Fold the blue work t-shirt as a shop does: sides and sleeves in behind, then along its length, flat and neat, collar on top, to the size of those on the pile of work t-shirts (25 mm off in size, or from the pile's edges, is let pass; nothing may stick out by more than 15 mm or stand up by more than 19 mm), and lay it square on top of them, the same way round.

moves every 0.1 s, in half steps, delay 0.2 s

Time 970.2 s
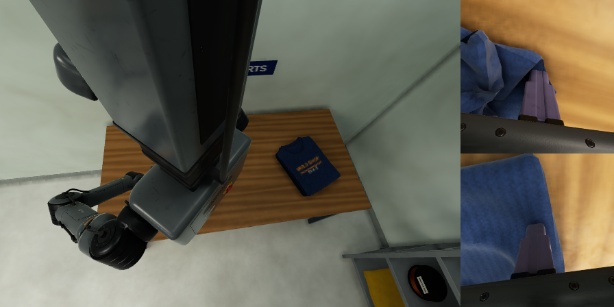C563 R477804338500600500525500403000e488713411 L423812330500600500403500475000e380694292

R500514500
R500514500
R500514500
R500514500e494498496
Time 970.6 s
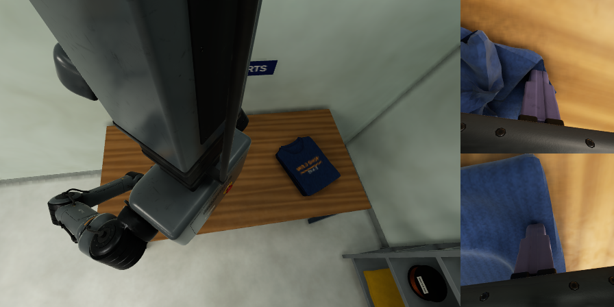C563 R477807338500600500525500403000e489713411 L423812330500600500403500475000e380694292

R502512499
R499512503
R501510502
hold
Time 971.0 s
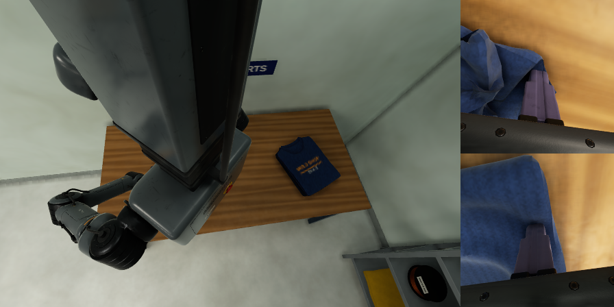C563 R477810338500600500525500403000e488713410 L423812330500600500403500475000e380694292

hold
R504502500
R507502501
R510502503
